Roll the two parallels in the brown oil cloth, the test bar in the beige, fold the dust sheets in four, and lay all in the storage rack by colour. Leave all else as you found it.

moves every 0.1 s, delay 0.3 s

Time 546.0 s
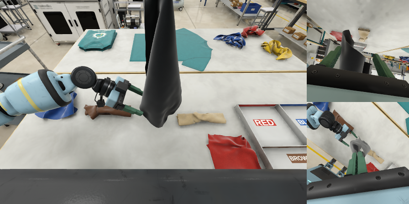C552 R501511325483597517561496579003e572496288 L490596321583555492509500600084e381566281 E500552

hold
hold
hold
L499500500
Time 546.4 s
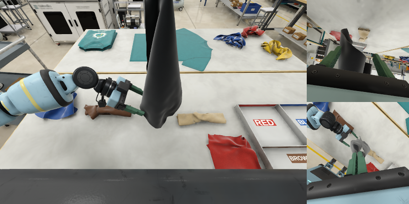C552 R501511325483597517561496579003e572496288 L490596321583555492509500600084e381567281 E500552

hold
hold
hold
hold
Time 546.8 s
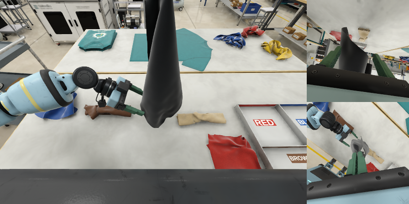C552 R501511325483597517561496579003e572496288 L490596321583555492509500600084e381566281 E500552

hold
hold
hold
L501499500500500500494
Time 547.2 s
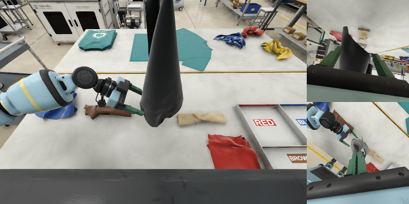C552 R501511325483597517561496579003e572496288 L490596321583555492509500600084e381566281 E500552

L502497500500500500479
L503495500
L503494499
hold
hold
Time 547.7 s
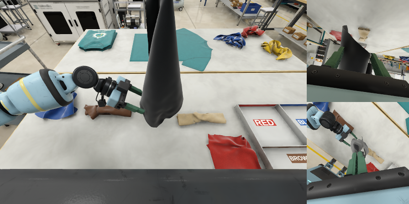C552 R501511325483597517561496579003e572496288 L490595321583555492509500600063e381566281 E500552

hold
L500500500500500500490
L500499500500500500486
hold
